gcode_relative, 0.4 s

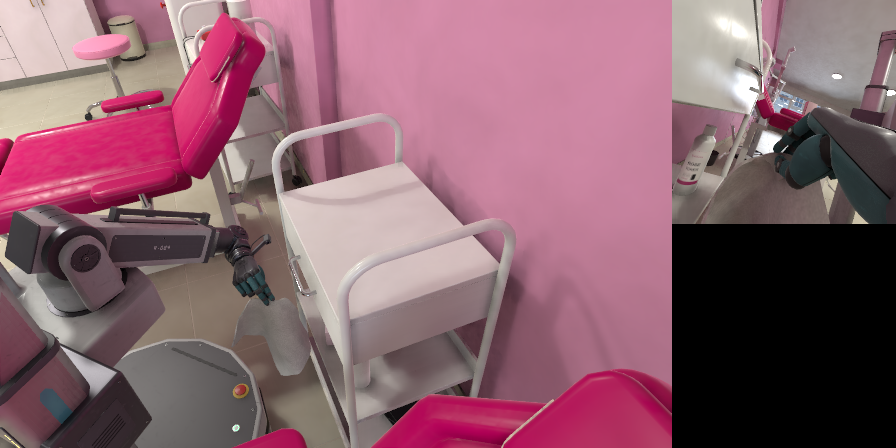R 307 -255 574, -34 -70 -62, -61 -34 72, 1, tips 15 43 119, 25 59 122, 6 58 123, -8 29 64, -17 31 56. Camera -300 -795 1453, 68 36 -63, 42 -90 -7

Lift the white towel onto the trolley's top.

G91 G1 X0.1 Y-0.5 Z1.1 A0.0 B0.0 C0.0 S0.0
